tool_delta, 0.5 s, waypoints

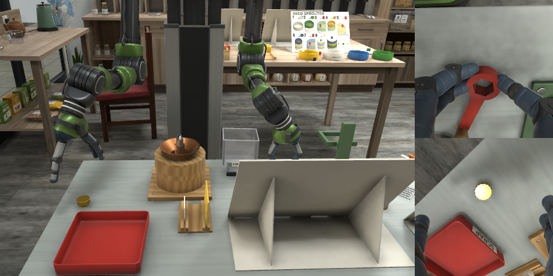R -348 487 843, 0 100 0, 53 0 85, 126, tips 0 -75 146, 12 74 147, -12 74 147. L 268 598 1058, 0 100 0, 100 0 -7, 22, tips 0 21 143, 12 -14 146, -12 -22 145. Base. Camera 1356, 1 43 90, 100 -1 0

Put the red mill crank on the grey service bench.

R500500500t500500500i500500500m500499500 L500499499500500500505t500503500i500497500m500497500 B500500500
